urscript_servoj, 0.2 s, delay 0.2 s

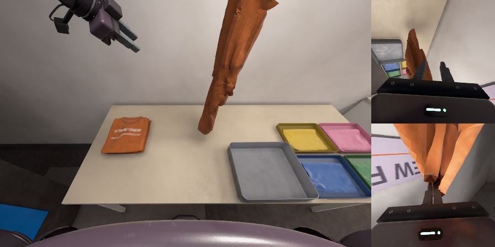R joints 136 36 -82 47 -48 30 95, 659 -193 1046, 74 67 -1, -67 74 0, 3. L joints 142 47 -114 93 -59 29 -113, 595 162 690, 50 -43 -75, 86 25 44, 36. Torso joints 935. Base. Head 0 50. Camera 134 0 847, 64 0 -77, 0 -100 0
servoj([2.3693, 0.6247, -1.4300, 0.8265, -0.8407, 0.5204, 1.6555]) # right
rq_move(249) # right
servoj([2.4785, 0.8275, -1.9865, 1.6231, -1.0256, 0.5036, -1.9635]) # left
rq_move(172) # left
set_torso([0.935])
set_base([0.000, 0.000, 0.0000])
set_head([0.0009, 0.8743])

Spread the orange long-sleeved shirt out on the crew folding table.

servoj([2.3676, 0.6270, -1.4268, 0.8309, -0.8380, 0.5170, 1.6578]) # right
rq_move(246) # right
servoj([2.4424, 0.8961, -1.9892, 1.7738, -1.0473, 0.4160, -1.8064]) # left
set_base([0.000, 0.000, 0.0001])
